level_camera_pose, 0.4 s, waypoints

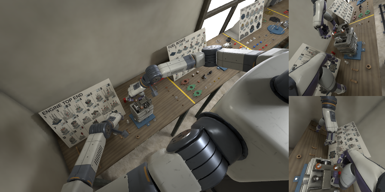R -54 738 443, 0 100 0, -98 0 -21, 14, tips 17 26 106, 18 67 108, 7 43 74, -10 40 66, -21 39 60. L -152 781 296, 0 100 0, -22 0 -98, 81, tips 15 2 124, 24 -95 125, 6 -95 125, -10 -40 66, -21 -39 59. Base. Camera 950, 0 84 54, 100 0 0
R486684361500600500402500479014t500500500i500500500m500500500r500500500l500500500 L462695324500600500478500402081t500500500i500500500m500500500r500500500l500500500 B500500500

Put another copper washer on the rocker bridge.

R486682361500600500402500478015t501500500r500500499 L462695324500600500478500402082l501500500
